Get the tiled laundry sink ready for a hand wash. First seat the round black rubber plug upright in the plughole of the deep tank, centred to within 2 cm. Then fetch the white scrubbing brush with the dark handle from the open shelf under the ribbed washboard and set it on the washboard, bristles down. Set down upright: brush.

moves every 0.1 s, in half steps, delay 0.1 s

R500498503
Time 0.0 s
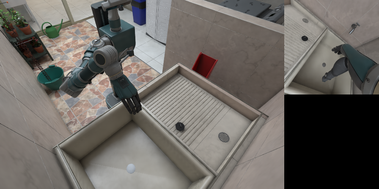C552 R483631342500600500566500425096t515488623i521606624m504606625r487607622l472604602e407637372

hold
Ri501500500r500489501l500498501
Ri502500500m501500500r500458494l502476507
Rm502500500r502437467l506446496
Rr503449447l507439468
Ri501500500r502476456l505461455
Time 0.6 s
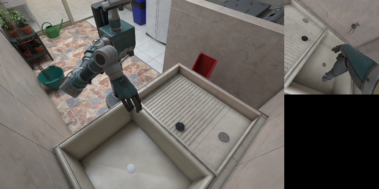C552 R484631342500600500566500425096t515488623i523606624m506606625r489543591l477550598e407637372

Rr501496479l501489465
Rl500501483
Rr500500498
R503500503r500501496l501500497
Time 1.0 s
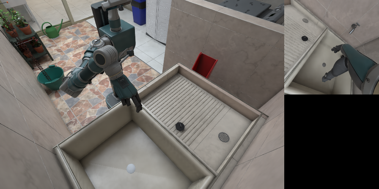C552 R484631342500600500566500425096t515488623i524605624m506606625r490539570l478539561e407637372

R513506503500498500500
R533516504503496500500r500500498
R553526505506496499500r500500499
R573536506508496499500
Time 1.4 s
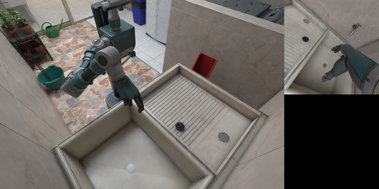C552 R490635342500600502567501426096t515488623i524605624m506606625r490540567l479539560e411638371

R587548508508494499500
R600558511510492500500
R606566513509494502500
R609574515507496501500
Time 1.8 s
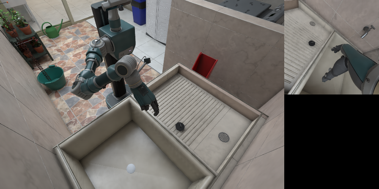C552 R508645344500600509571507429096t515488623i524605624m506606625r490540566l479539560e427642370

R607580516504498501500
R601582513502500501500
R593580510499502502500
R581576502496504502500e532444503
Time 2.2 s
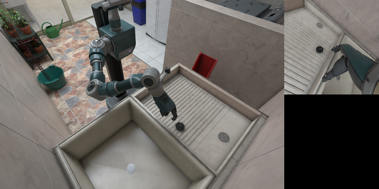C552 R531663346497599513571511431096t515488623i524605624m506606625r490540566l479539560e443647373

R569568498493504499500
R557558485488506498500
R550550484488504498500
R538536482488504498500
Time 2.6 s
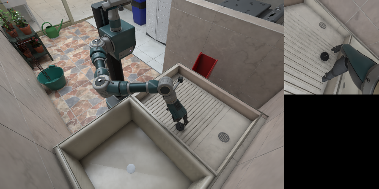C552 R546677344497600507569508428096t515488623i524605624m506606625r490540566l479539560e451642374

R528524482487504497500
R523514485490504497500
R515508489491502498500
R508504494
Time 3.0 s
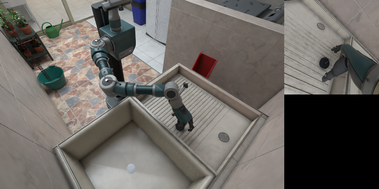C552 R552682340498600500568501426096t515488623i524605624m506606625r490540566l479539560e455643376

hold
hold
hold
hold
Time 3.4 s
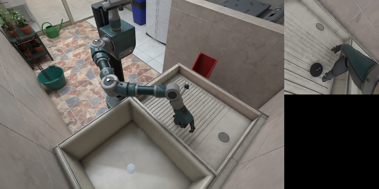C552 R553682339498600498568500426096t515488623i524605624m506606625r490540566l479539560e456643376

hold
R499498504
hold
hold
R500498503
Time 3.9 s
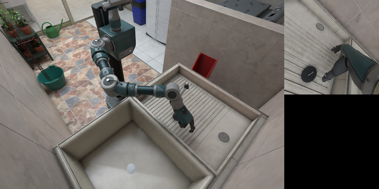C552 R553682339498600498568500426096t515488623i524605624m506606625r490540566l479539560e455643376

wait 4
R490484518515504507500t500502501i500495501m500498500
R479468535531512516500t500507501i500489501m500492500
R469452550546522520500t500511501i500486501m500488500
R460444558555532525500t500512501i500490500m500488500
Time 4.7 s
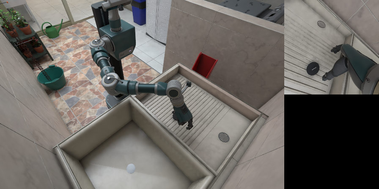C552 R548676346490598520560522423087t515495624i524594626m506599625r490540566l479539560e459639378

R461438559549546525500t500505500i500496500m500495500
R471440557535558524500t500505500i500498500m500495500
R488454539505566519500m500498500
R506472521476568514500t500513501i500494500m500494500r500500498l500500498
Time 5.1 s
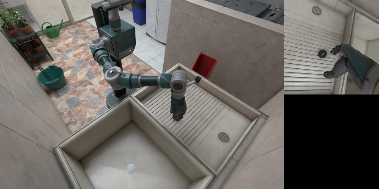C552 R542664358491588546520547414073t515502624i524590626m506591625r490540566l479539560e464631381

R518492507458566510500t500503500i500499500m500499500r500500499l500500499
R526512500451562506500t500511500i500495500m500494500r500500498l500500498
R528540500449556505500t500495499i500503500m500501500r500500501l500500501
R526566503452550504500
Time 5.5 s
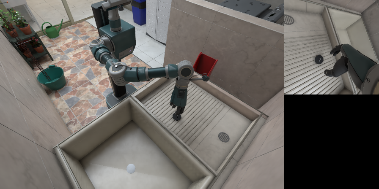C552 R548670357501599511470511405063t515509625i524587626m506587625r490540565l479539559e471629385

R517576504467534502500
R507570504483518502500
R500554503492508501500
R501536506
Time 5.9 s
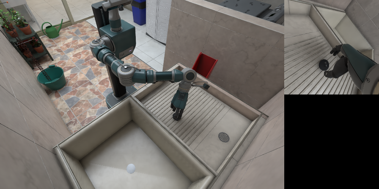C552 R550683356501600498458499409070t515504624i524589626m506589625r490540566l479539560e477636388

R499518504
hold
hold
hold
R497520503e501520498
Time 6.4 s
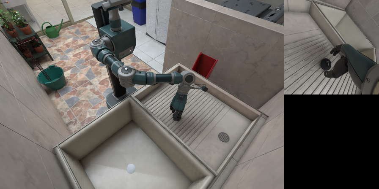C552 R550685357501600498458499409070t515504624i524589626m506589625r490540566l479539560e476637388

R494542501
R497546500
R500532503
R501518506
